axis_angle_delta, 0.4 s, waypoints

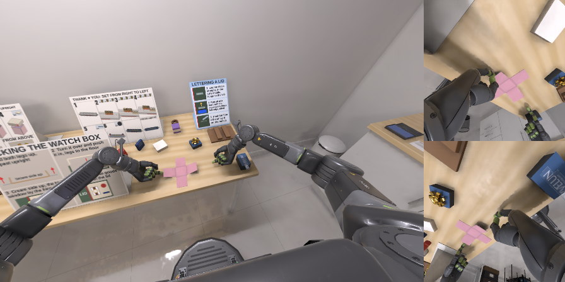R 473 -93 94, -1 97 -26, 0 -26 -97, 0, tips 33 78 95, 29 110 121, 5 41 64, -10 38 59, -22 37 55. L 470 145 79, 1 -97 -26, 0 -26 97, 0, tips 33 -78 95, 29 -110 121, 5 -41 64, -10 -38 58, -22 -37 55. Base. Camera 71 -16 653, 67 -13 -73, -20 -98 0

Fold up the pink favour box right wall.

right position: 0.0 0.0 0.0; thumb: -0.1 0.1 0.0; index: 0.0 -0.1 0.0; middle: 0.0 0.0 0.1; ring: 0.0 0.0 0.0; little: 0.0 0.0 0.0
left position: 0.0 -6.3 0.3; thumb: 0.1 0.0 0.0; index: 0.0 0.0 0.0; middle: 0.0 0.0 0.1; ring: 0.0 0.0 0.0; little: 0.0 0.0 0.1
base: 0.0 0.0 0.0
